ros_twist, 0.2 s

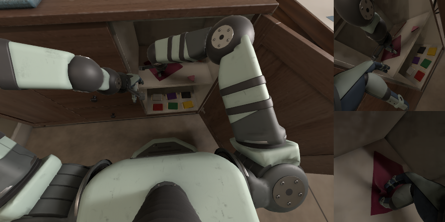R 594 -12 448, 0 0 -100, 99 -15 0, 23, tips 13 21 104, 20 57 105, 5 57 105, -8 33 55. L 408 95 541, 0 0 -100, -97 26 0, 81, tips 13 11 103, 20 -89 104, 6 -89 106, -8 -34 55. Camera 113 -5 947, 42 -4 -91, -9 -100 0

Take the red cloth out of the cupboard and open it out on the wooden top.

right_twist: {linear: {x: 0.007, y: -0.002, z: 0.005}, angular: {x: 0.00, y: 0.00, z: 0.00}}
right_gripper: {position: 0.013}
right_thumb: {thumb_x: 0.000, thumb_y: 0.015, thumb_z: 0.000}
right_index: {index_x: 0.000, index_y: -0.010, index_z: 0.000}
right_middle: {middle_x: 0.000, middle_y: -0.010, middle_z: 0.000}
right_ring: {ring_x: 0.000, ring_y: 0.000, ring_z: 0.000}
left_twist: {linear: {x: 0.000, y: 0.000, z: 0.000}, angular: {x: 0.00, y: 0.00, z: 0.00}}
left_gripper: {position: 0.081}
left_thumb: {thumb_x: 0.000, thumb_y: 0.000, thumb_z: 0.000}
left_index: {index_x: 0.000, index_y: 0.000, index_z: 0.000}
left_middle: {middle_x: 0.000, middle_y: 0.000, middle_z: 0.000}
left_ring: {ring_x: 0.000, ring_y: 0.000, ring_z: 0.000}
